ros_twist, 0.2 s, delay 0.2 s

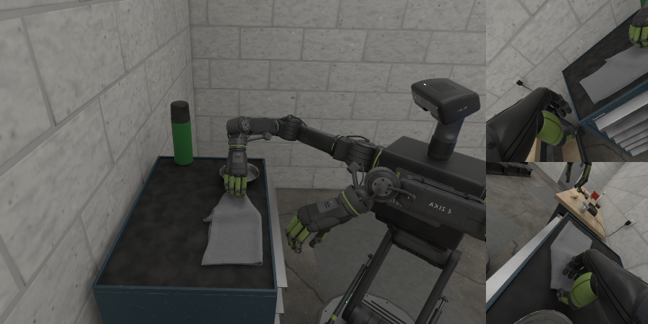R 398 -461 42, 3 4 -100, 71 70 5, 28, tips 15 25 124, 21 69 125, 4 68 125, -13 68 122, -27 71 109. L 535 -108 141, 12 -12 -99, -71 69 -17, 26, tips 15 -26 124, 21 -67 125, 4 -68 125, -13 -68 122, -27 -69 110. Camera 1040 188 673, -61 -62 -49, -72 70 2

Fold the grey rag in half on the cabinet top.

right_twist: {linear: {x: 0.129, y: 0.003, z: 0.090}, angular: {x: 0.00, y: 0.00, z: -0.20}}
right_gripper: {position: 0.030}
right_thumb: {thumb_x: 0.000, thumb_y: 0.000, thumb_z: 0.000}
right_index: {index_x: 0.000, index_y: 0.000, index_z: 0.000}
right_middle: {middle_x: 0.000, middle_y: 0.000, middle_z: 0.000}
right_ring: {ring_x: 0.000, ring_y: 0.000, ring_z: 0.000}
right_little: {little_x: 0.000, little_y: 0.000, little_z: 0.000}
left_twist: {linear: {x: 0.000, y: 0.000, z: 0.000}, angular: {x: 0.00, y: 0.00, z: 0.00}}
left_gripper: {position: 0.026}
left_thumb: {thumb_x: 0.000, thumb_y: 0.000, thumb_z: 0.000}
left_index: {index_x: 0.000, index_y: 0.000, index_z: 0.000}
left_middle: {middle_x: 0.000, middle_y: 0.000, middle_z: 0.000}
left_ring: {ring_x: 0.000, ring_y: 0.000, ring_z: 0.000}
left_little: {little_x: 0.000, little_y: 0.000, little_z: 0.000}
